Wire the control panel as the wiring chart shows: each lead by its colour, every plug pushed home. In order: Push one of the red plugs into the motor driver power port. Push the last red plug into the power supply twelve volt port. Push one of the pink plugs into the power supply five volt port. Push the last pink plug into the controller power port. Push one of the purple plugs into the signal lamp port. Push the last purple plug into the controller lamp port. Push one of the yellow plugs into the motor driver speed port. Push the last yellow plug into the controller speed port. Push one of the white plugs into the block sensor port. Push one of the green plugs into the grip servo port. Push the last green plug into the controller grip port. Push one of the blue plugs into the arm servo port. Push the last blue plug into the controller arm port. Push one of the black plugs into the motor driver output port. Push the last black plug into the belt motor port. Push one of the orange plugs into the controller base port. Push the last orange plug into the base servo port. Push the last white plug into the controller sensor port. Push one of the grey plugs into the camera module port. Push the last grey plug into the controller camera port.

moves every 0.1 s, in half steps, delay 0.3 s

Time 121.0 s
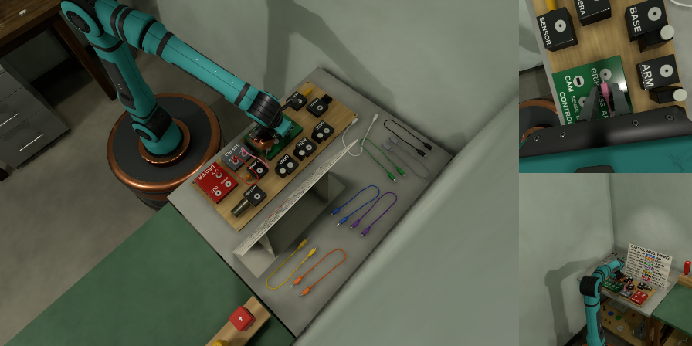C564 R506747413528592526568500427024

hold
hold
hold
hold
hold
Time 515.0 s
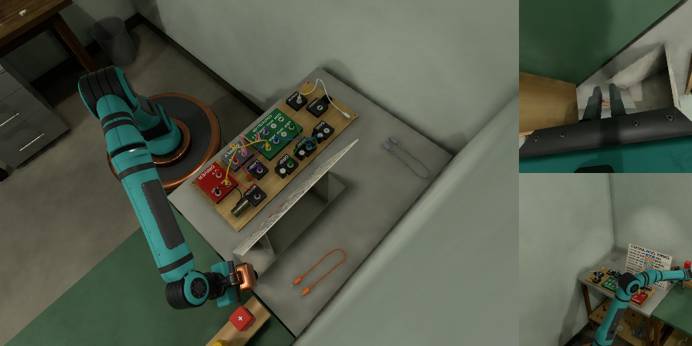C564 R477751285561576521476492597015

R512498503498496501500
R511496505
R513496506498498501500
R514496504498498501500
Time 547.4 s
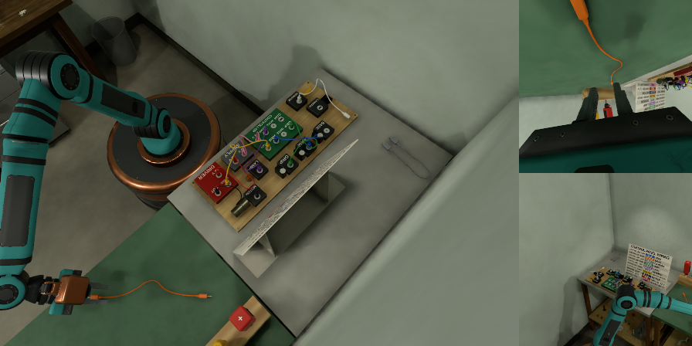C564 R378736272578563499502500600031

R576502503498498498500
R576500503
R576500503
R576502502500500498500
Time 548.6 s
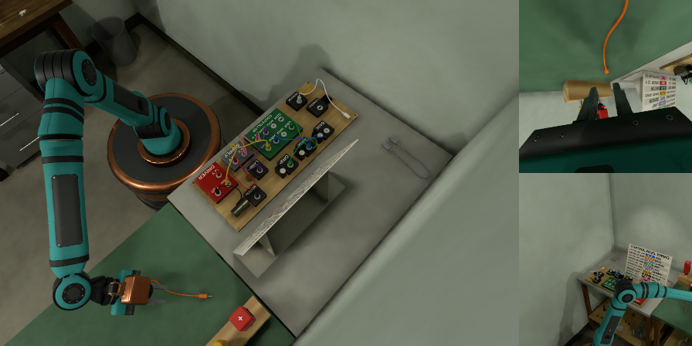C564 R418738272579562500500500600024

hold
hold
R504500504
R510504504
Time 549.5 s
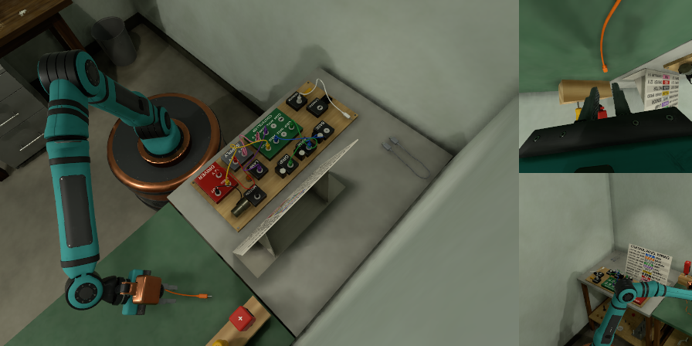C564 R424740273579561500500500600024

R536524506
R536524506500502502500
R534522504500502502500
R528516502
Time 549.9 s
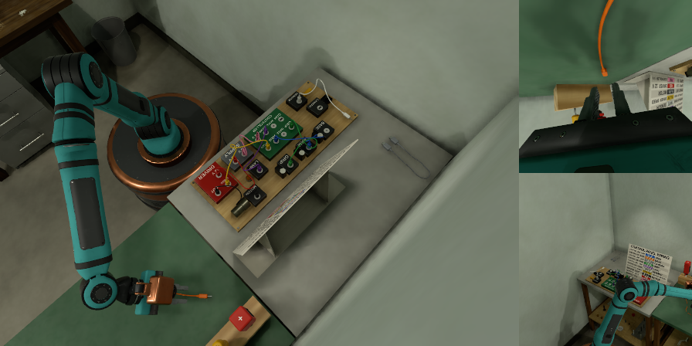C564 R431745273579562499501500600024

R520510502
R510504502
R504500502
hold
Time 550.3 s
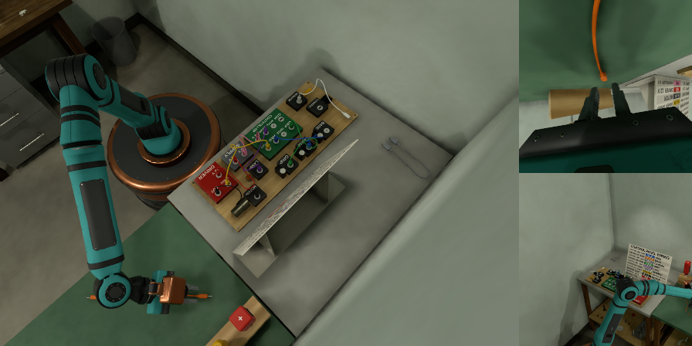C564 R436749273578563498502500600024

hold
R502502502
R504506502500502500503
R508514502
R510516502500502500496
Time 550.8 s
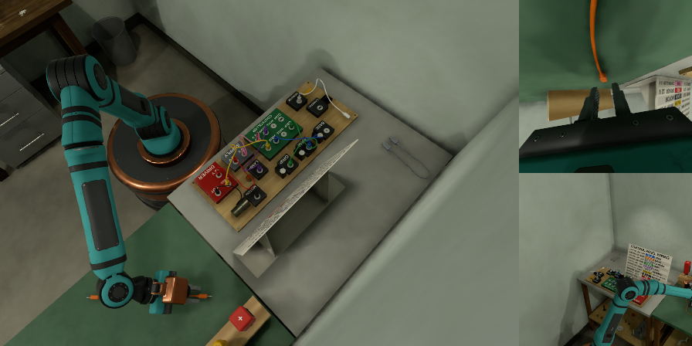C564 R438750273578563498502500600024

R508518502
R506516502
R504510502
R502506502
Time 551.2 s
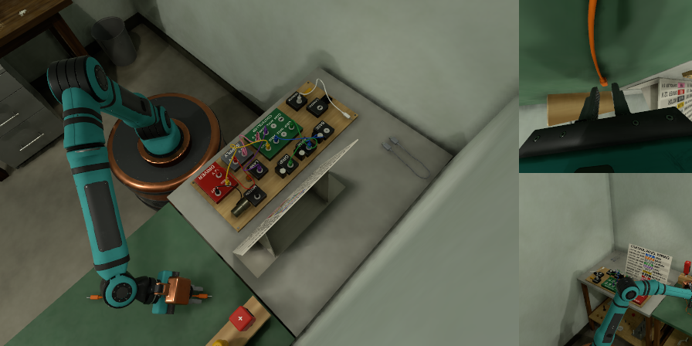C564 R439753273578563498503500600023

hold
hold
hold
R502498502500500502477
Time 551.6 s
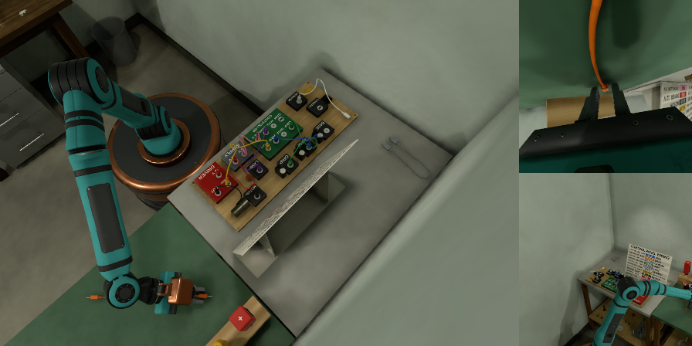C564 R440755273578563498503500600023

hold
R502496502500500500500
R500496502
hold
hold
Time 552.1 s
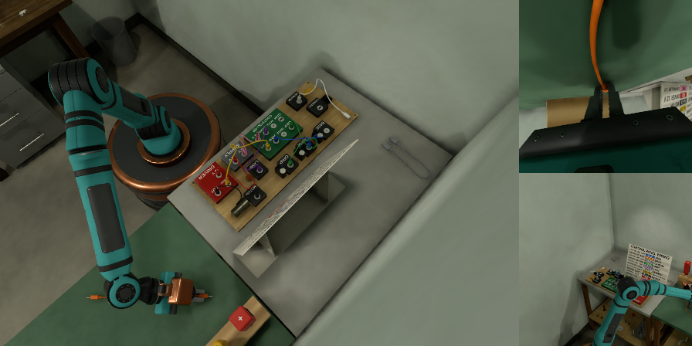C564 R440755273578563498503500600011

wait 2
R500496502
R500492504
R498488504
R498484502
R498480502
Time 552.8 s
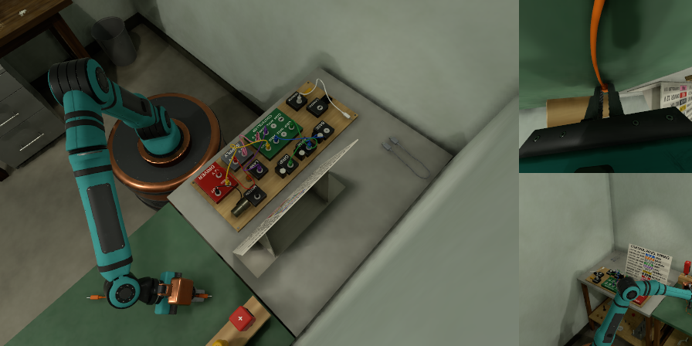C564 R440755273578563498503500600011

R496476502
R494468502
R490462502500500502500
R486454502
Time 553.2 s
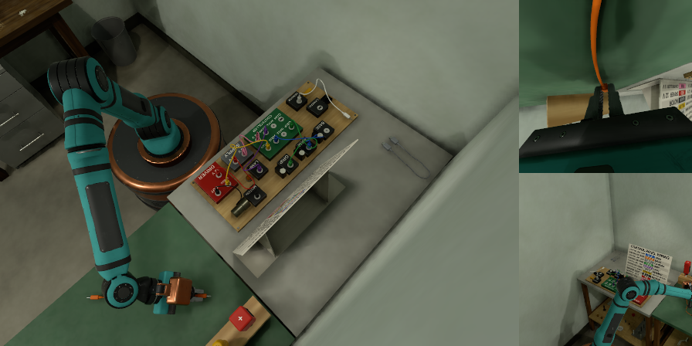C564 R439753273578563498503500600011

R482448505500500504500
R476442503500500506500
R472438505500500506500
R468436505500502508500
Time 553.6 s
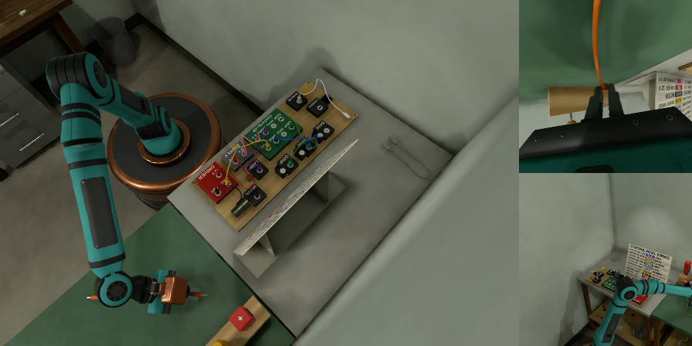C564 R437746273577563498503500600011

R464432505500502508500
R460428506500502510500
R458424504500500510500
R458422504501500512500
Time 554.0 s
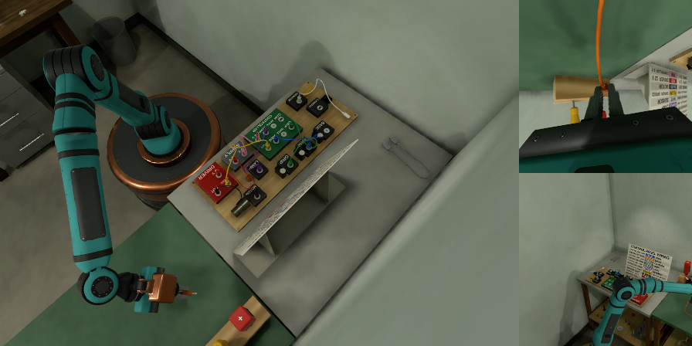C564 R432735274574567497504500600011

R458424504499500512500
R458426506497500514500
R458424508495500516500
R462426508495500518500
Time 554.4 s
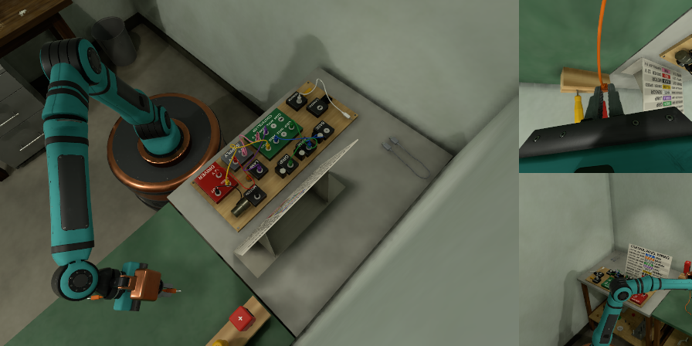C564 R424722274570572497504500600011

R464426510493500520500
R468428509491498522500
R470426511487498525500
R472426511485496527500
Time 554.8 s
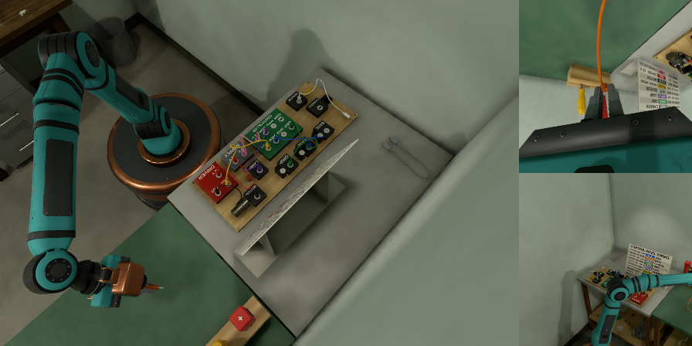C564 R417709275562578495504503600011

R472426511483496529500
R474426513483496530500
R474426512482496530500
R476426512482496532500
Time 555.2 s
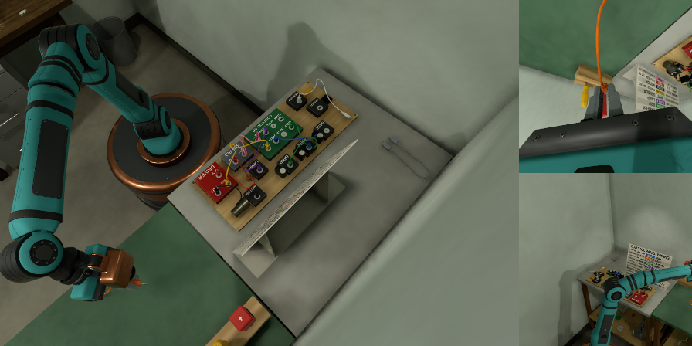C564 R411696276550586490501511599011

R476426512483496532500
R479426515483494529500
R481426517482494527500
R486432521484492525500
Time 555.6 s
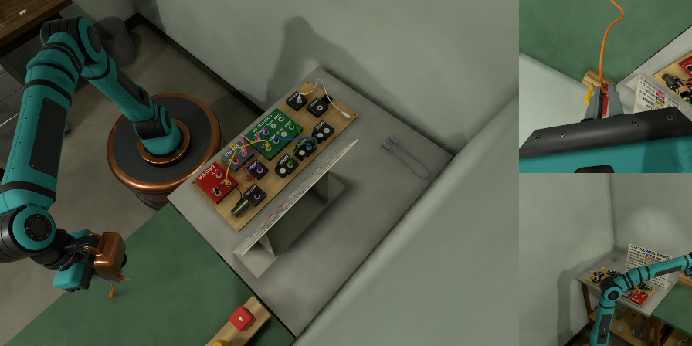C564 R407684278535592482496521598011

R491434525486490523500
R500442532489488521500
R506442537491486517500
R514448545493482515500
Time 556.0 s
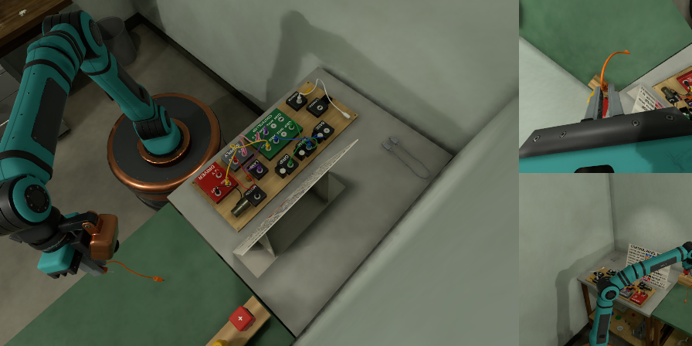C564 R403670281518594472487530594011

R520452549494480511500
R525456554496478509500
R531456557496478505500
R532458560498476506500
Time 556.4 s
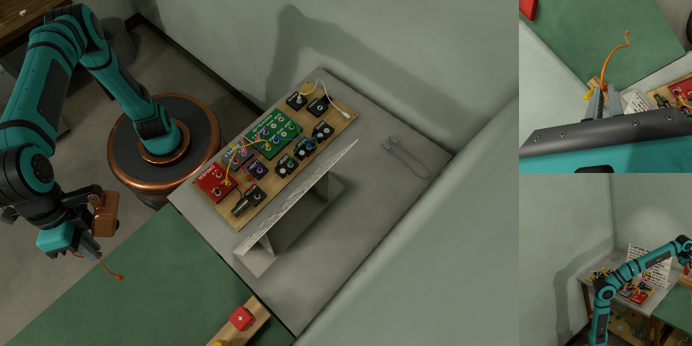C564 R404661286511594469476533591011

R532458560498476506500
R532458562499476506500
R532460561500476504500
R534462562500476504500
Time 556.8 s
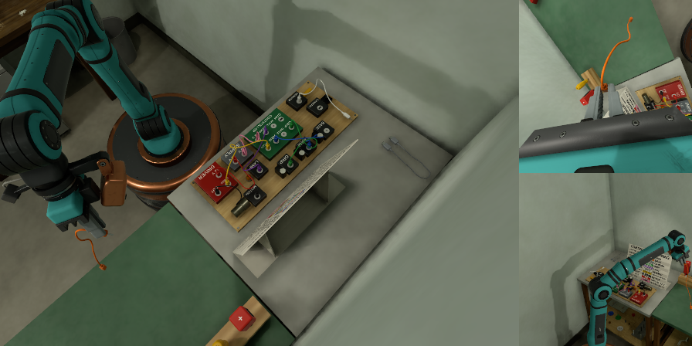C564 R410653297511594468460534585011

R537464562498474503500
R541470565498474503500
R545474564499474504500
R547478566499474504500
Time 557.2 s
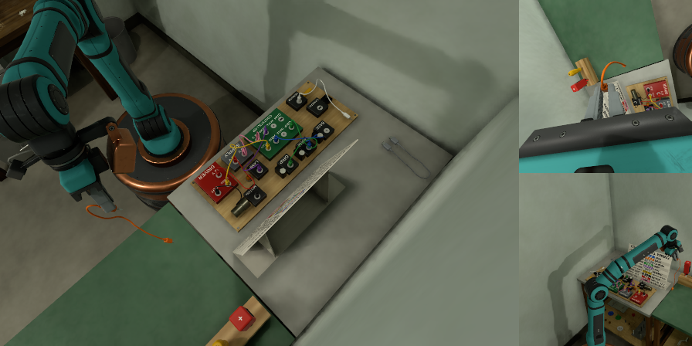C564 R416646308513594469446533578011

R550480567499474504500
R556488569499472504500
R558490572500472503500
R561492572500472503500
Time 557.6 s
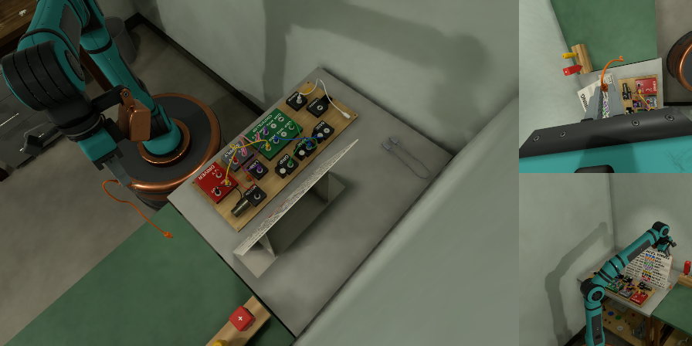C564 R424642319515594470433532567011

R560494572500472503500
R562496571500472503500
R560496573499472503500
R560494574499472503500
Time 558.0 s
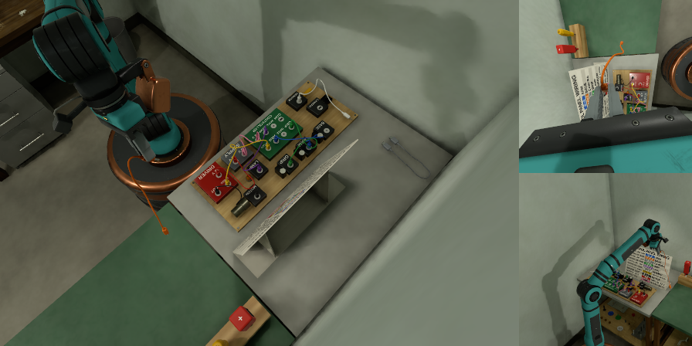C564 R435640332518594472422531554011

R557494569499474503500
R540496547501482502500
R518498523
hold
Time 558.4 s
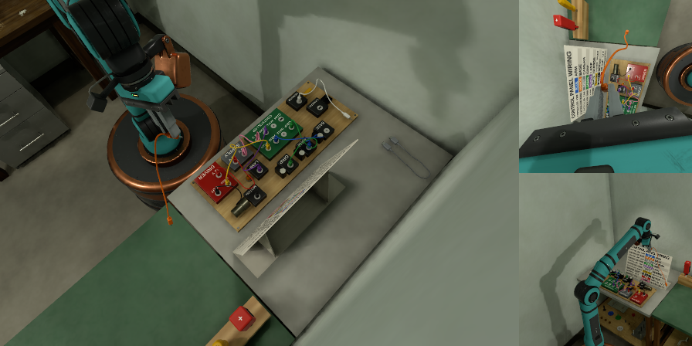C564 R446640345520595475413529539011

hold
hold
hold
hold
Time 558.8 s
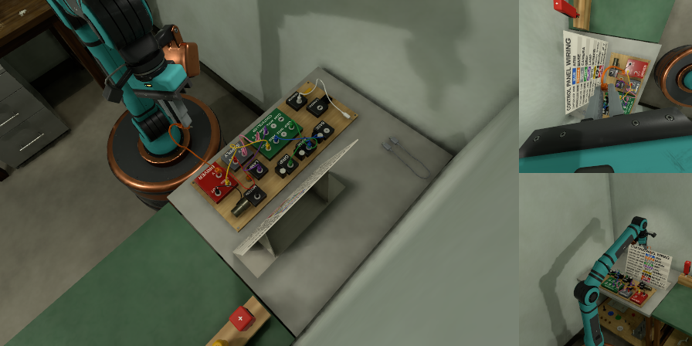C564 R450640349521595476410528534011

hold
R496498501
hold
hold
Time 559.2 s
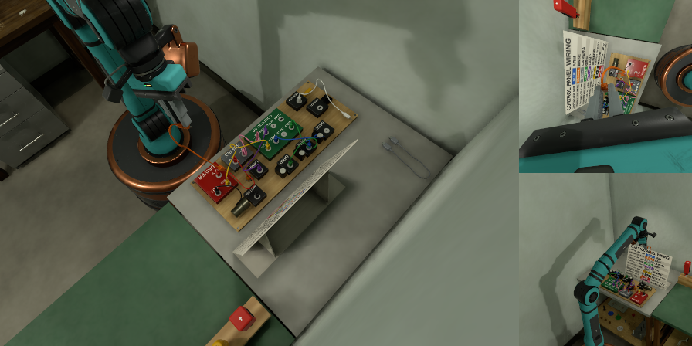C564 R450640349521595476410528534011

hold
R521498526498490501500
R542496553498480501500
R559496572499472503500
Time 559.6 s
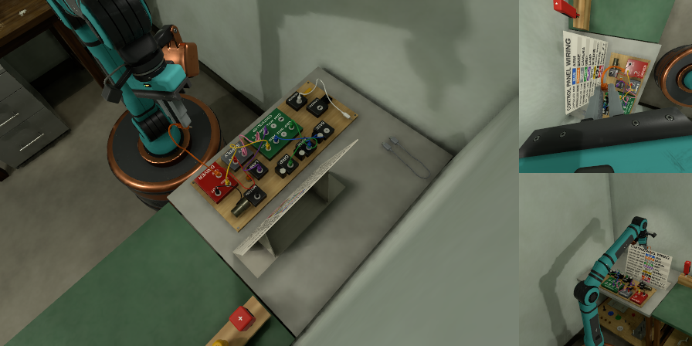C564 R450640349521595476410528534011

R559496573499472503500
R561496571499472502500
R560496568498472502500
R561496568500474502500
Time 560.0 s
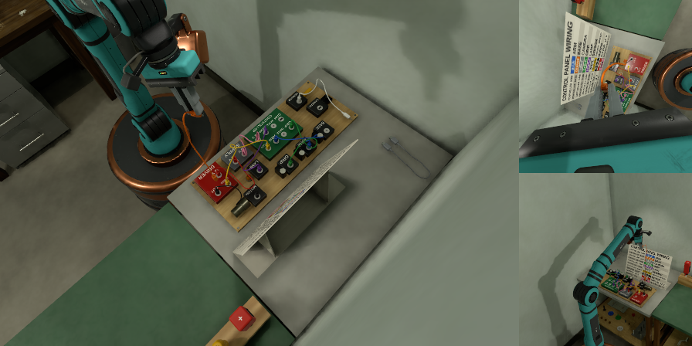C564 R457639358522595478407527523011

R563498564500474502500
R562498563500474502500
R563498561498474502500
R562500562498476500500
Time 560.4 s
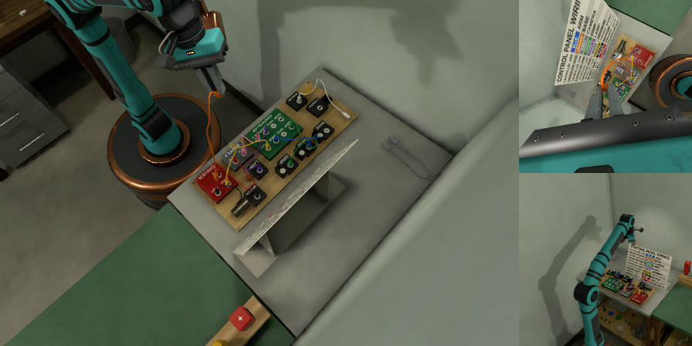C564 R467639368524595480404526509011

R564500562498478500500
R562500561498478500500
R564500557498476500500
R565500556500476500500
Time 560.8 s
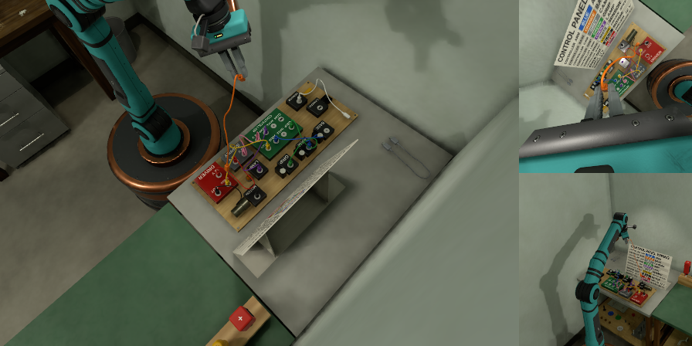C564 R481640381525595483403524491011

R565500557500476500500
R563500557498478500500
R563502558498478499500
R564502557498476501500
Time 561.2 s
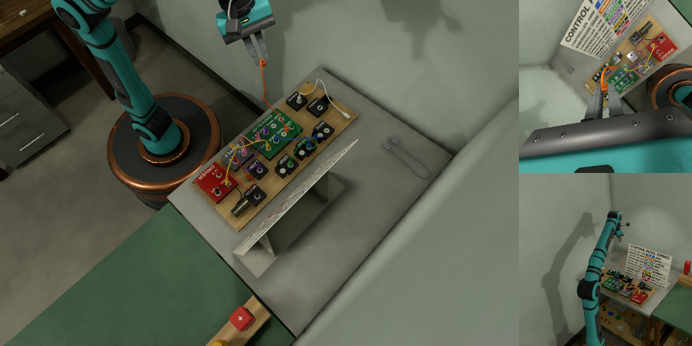C564 R493640391527595486406523477011

R564504555499476502500
R562504552497478501500
R560504548498480499500
R557506542498482499500
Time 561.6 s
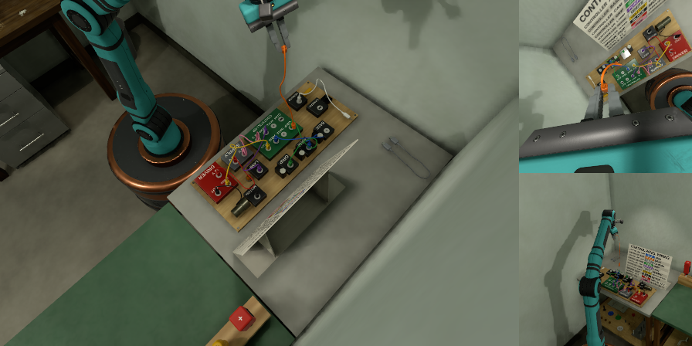C564 R506641402528595489410522463011

R558508536500484500500
R556510531500486500500
R555512525500486500500
R553514521497488501500
